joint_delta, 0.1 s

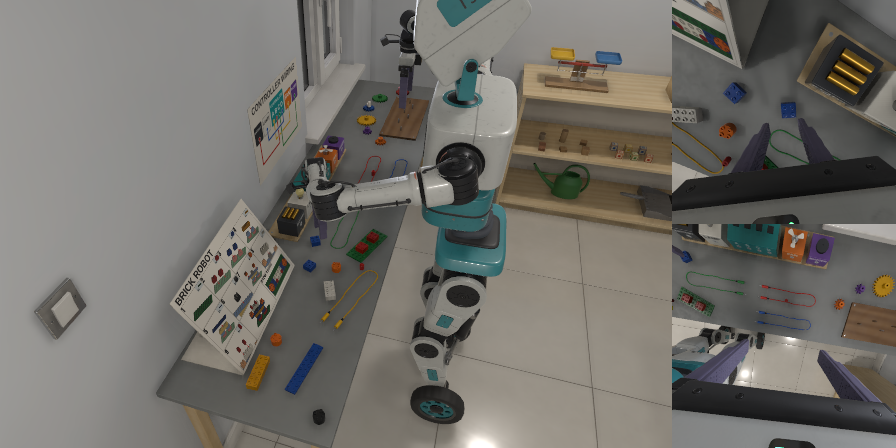R joints 94 96 -65 128 -72 112 -145, 270 -410 1096, 0 0 -100, 0 -100 0, 128. L joints 77 14 -103 79 81 -72 -77, 468 41 800, -1 0 -100, 57 -82 0, 52. Torso joints 402. Base. Camera 66 1166 1897, 22 -71 -67, -96 -27 -3

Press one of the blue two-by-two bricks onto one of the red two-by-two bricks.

L496481505445506503418500 B500500500
